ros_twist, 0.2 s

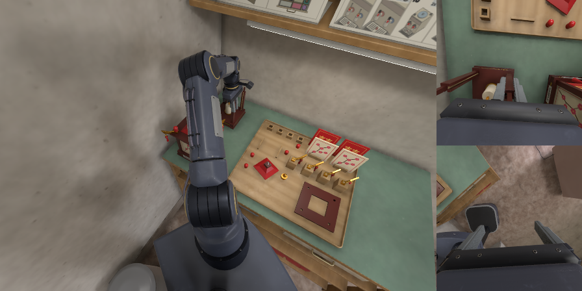R 343 -463 417, 0 0 -100, 0 -100 0, 110. L 400 632 139, 9 -16 -98, -86 -50 0, 15. Base. Head 62 55. Camera 6 65 794, 27 51 -82, 88 -47 0

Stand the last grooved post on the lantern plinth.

right_twist: {linear: {x: 0.000, y: 0.000, z: 0.000}, angular: {x: 0.00, y: 0.00, z: 0.00}}
right_gripper: {position: 0.110}
left_twist: {linear: {x: 0.001, y: 0.000, z: -0.023}, angular: {x: 0.00, y: 0.00, z: 0.00}}
left_gripper: {position: 0.000}
cmd_vel: {linear: {x: 0.000, y: 0.000}, angular: {z: 0.00}}
head: {pan: 0.00, tilt: 0.00}
